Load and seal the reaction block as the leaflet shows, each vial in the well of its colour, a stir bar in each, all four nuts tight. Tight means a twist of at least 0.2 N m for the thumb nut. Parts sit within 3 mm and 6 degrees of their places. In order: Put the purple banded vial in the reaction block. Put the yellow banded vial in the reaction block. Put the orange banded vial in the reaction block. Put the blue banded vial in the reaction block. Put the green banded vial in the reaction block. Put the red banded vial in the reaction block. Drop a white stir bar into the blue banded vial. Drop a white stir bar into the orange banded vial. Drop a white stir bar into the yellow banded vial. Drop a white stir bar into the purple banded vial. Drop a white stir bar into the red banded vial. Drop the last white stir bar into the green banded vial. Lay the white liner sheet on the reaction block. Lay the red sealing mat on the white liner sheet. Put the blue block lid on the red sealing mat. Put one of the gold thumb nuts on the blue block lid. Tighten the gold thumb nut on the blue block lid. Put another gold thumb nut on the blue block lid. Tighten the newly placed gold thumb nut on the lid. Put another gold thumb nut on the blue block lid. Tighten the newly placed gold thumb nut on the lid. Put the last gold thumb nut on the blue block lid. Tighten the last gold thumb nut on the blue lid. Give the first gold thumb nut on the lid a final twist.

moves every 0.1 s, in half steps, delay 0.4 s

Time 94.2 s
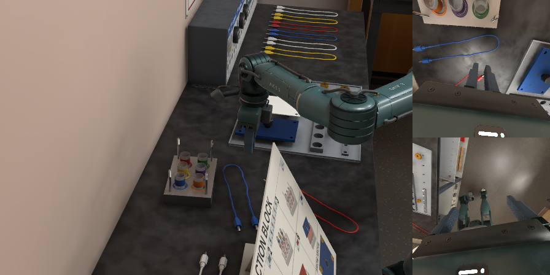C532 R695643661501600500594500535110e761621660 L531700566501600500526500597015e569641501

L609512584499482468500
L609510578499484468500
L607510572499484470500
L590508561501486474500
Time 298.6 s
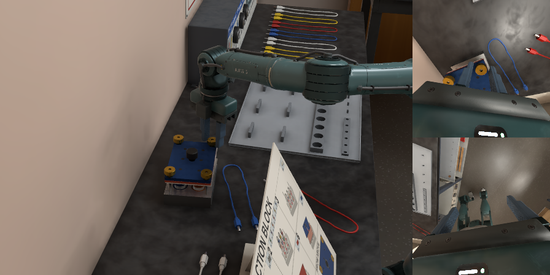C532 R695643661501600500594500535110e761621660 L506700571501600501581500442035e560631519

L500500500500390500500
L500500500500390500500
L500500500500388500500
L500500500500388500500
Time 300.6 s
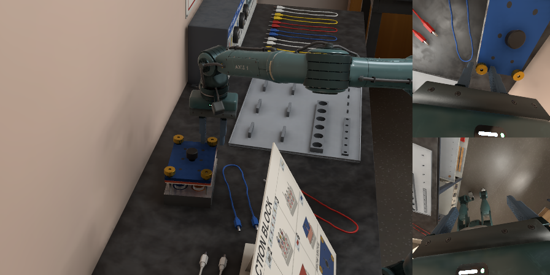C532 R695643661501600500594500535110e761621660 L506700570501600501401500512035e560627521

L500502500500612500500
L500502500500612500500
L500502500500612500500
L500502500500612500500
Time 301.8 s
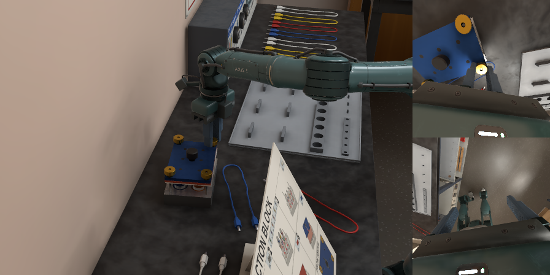C532 R695643661501600500594500535110e761621660 L506700570501600501569499572023e560630520

L500500502500582500500
L500500500500470500500
hold
hold
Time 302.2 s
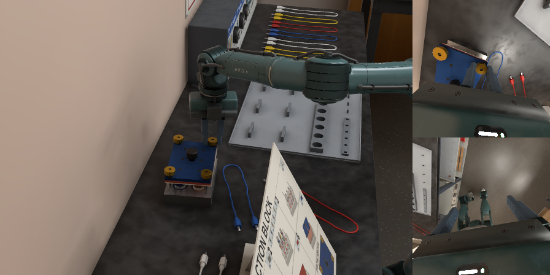C532 R695643661501600500594500535110e761621660 L506700570501600501600499497023e560631520

hold
hold
L500500500500516500500
L500500500500536500500
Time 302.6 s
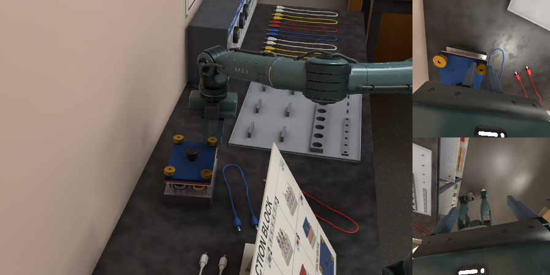C532 R695643661501600500594500535110e761621660 L506700570501600500600499491023e560631520

L500500500500544500500
L500500500500542500500
L500500500500528500500
hold
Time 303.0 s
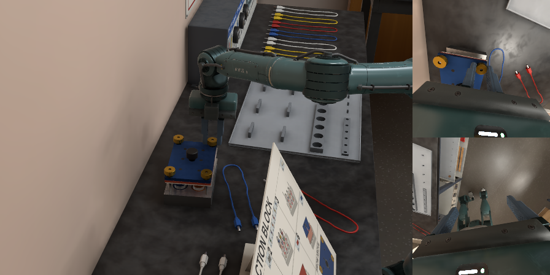C532 R695643661501600500594500535110e761621660 L506700570501600500599499484023e560631520

hold
L500500500500512500500
L500500500500518500500
L500500500500514500500
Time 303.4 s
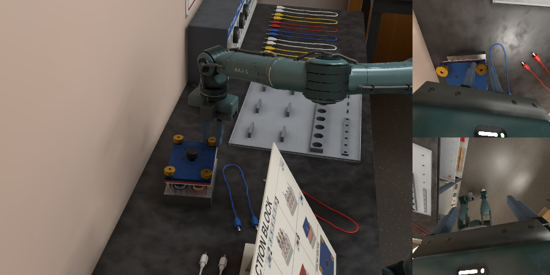C532 R695643661501600500594500535110e761621660 L506700570501600500592500461023e560631519

hold
hold
L500500500500502500514
L500500500500502500510
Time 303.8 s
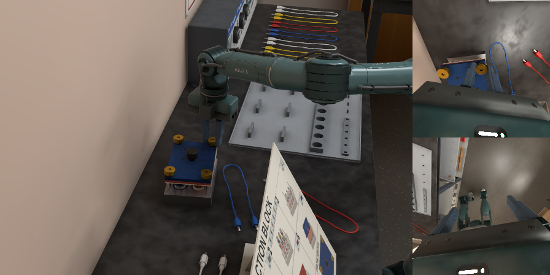C532 R695643661501600500594500535110e761621660 L506700570501600500589500455023e560631519

hold
hold
hold
hold
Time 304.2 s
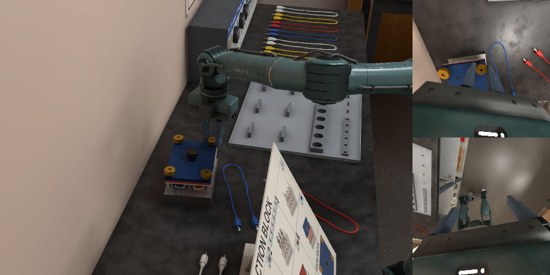C532 R695643661501600500594500535110e761621660 L506700570501600500589500454028e560631519

L500490500
L500478500
L498468500500494500500
L492466502500484500500
L480472503500468500500
L472486505500456500500
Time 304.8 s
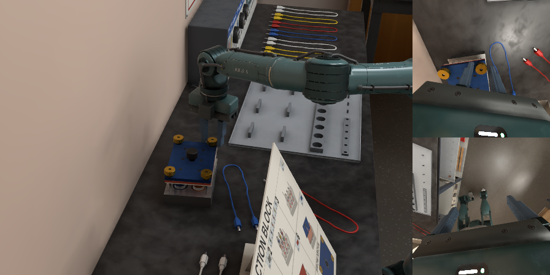C532 R695643661501600500594500535110e761621660 L506699570501600500588500453033e560631519

L466498507500446500500
L464504507500440500500
L466508505500440500500
L466508503500440500500
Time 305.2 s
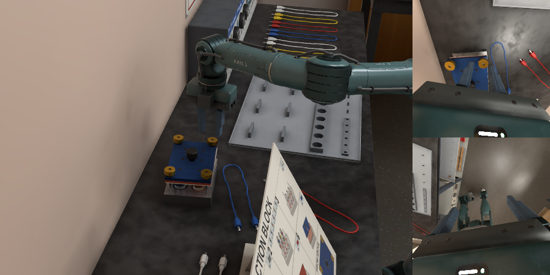C532 R695643661501600500594500535110e761621660 L504692571501600501594500465033e559631520

L466506503500442502500
L464504503500444502500
L464500503500452502500
L466498505500464500500
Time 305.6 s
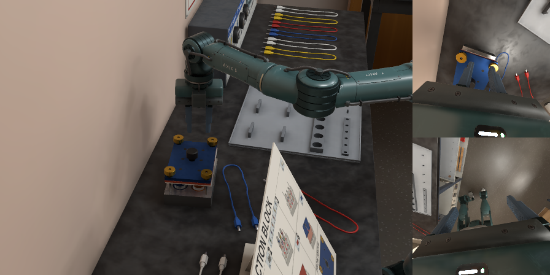C532 R695643661501600500594500535110e761621660 L497693572501600501600499507033e556643527

L472496505498476500500
L478496505498486502500
hold
hold
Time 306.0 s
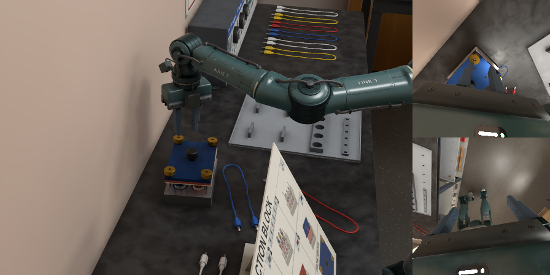C532 R695643661501600500594500535110e761621660 L489694573501600502589499546033e555651537

L498500498500500500500
hold
hold
hold
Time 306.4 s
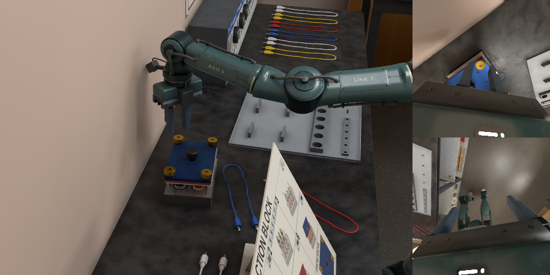C532 R695643661501600500594500535110e761621660 L485693574501600501582499557033e554650546

L502504496
L504510494
L504522496
L502530498
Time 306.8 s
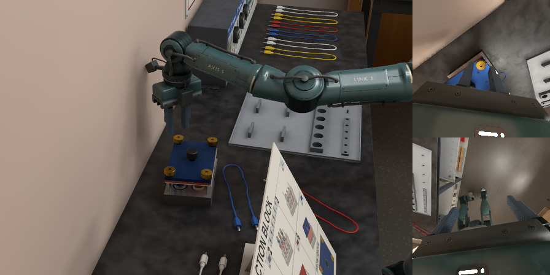C532 R695643661501600500594500535110e761621660 L485693574501600501582499557033e554650547

L500526500
L500516500
L500508500
L500502500
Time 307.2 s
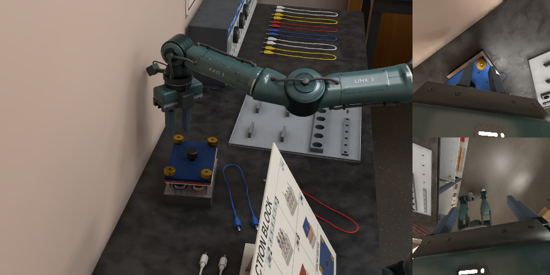C532 R695643661501600500594500535110e761621660 L485695573501600501582499557033e554651544

hold
L500500502500502500478
hold
L500500500500500500500
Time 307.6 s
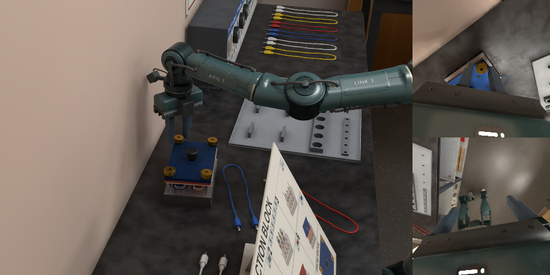C532 R695643661501600500594500535110e761621660 L485699572501600501582499557033e554653544

hold
hold
hold
hold
hold
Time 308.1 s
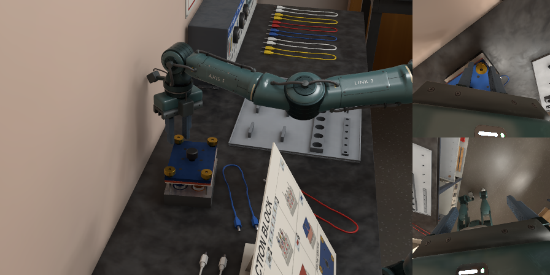C532 R695643661501600500594500535110e761621660 L485699573501600501582499557033e554653544

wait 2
L500500500500520500500
L500500500500542500500
L500500500500550500500
L500500500500550500500
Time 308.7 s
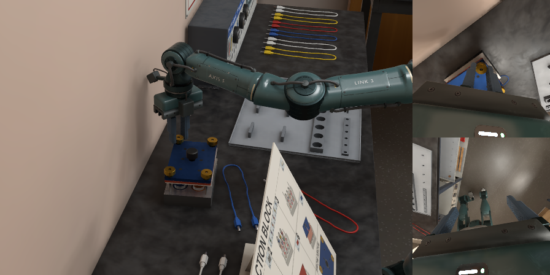C532 R695643661501600500594500535110e761621660 L485699573501600501582499557023e554653544

L500500500500552500500
L500500500500550500500
L500500500500550500500
L500500500500550500500
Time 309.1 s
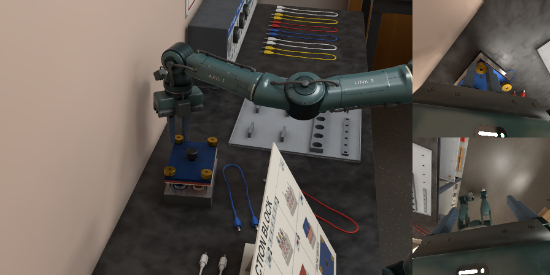C532 R695643661501600500594500535110e761621660 L485699573501600501595499531023e554653544

L500500500500538500500
L500500500500526500500
L500500500500494500500
hold
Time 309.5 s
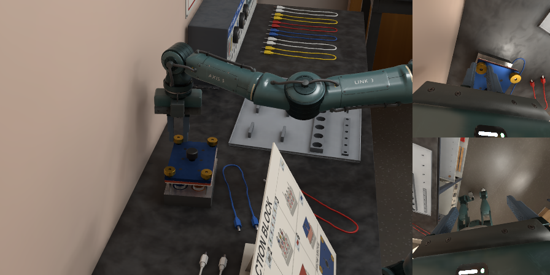C532 R695643661501600500594500535110e761621660 L485699573501600501600499494023e554653544

hold
hold
hold
L500500500500510500500
